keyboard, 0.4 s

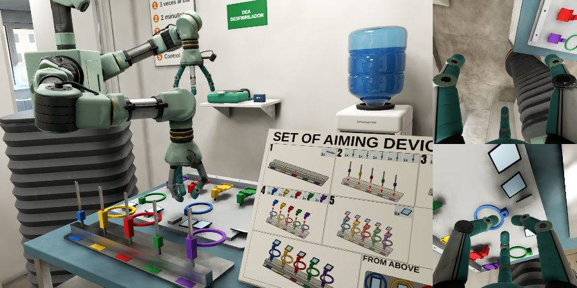R -102 339 962, -2 100 8, -99 -3 10, 28, tips 0 -22 147, 19 11 146, -19 11 146. L -91 100 1436, 0 100 0, 6 0 -100, 142, tips 0 82 147, 71 -41 147, -71 -41 147. Base. Camera 407, -1 21 98, 100 6 0

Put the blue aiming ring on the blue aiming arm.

R> f1
